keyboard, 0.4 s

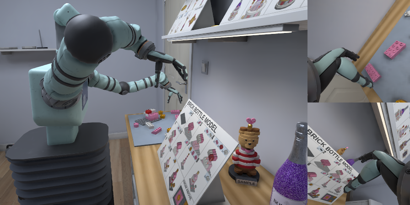R 55 120 642, 21 95 -23, 97 -24 -7, 81, tips 13 -10 103, 18 89 104, 3 89 105. L 146 404 1351, -1 100 -1, -100 -1 2, 78, tips 13 6 104, 18 -85 106, 3 -85 105. Base. Camera 504, 0 29 96, 100 2 0

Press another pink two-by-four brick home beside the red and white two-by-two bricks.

L> d7 f32 w5 q3 x1
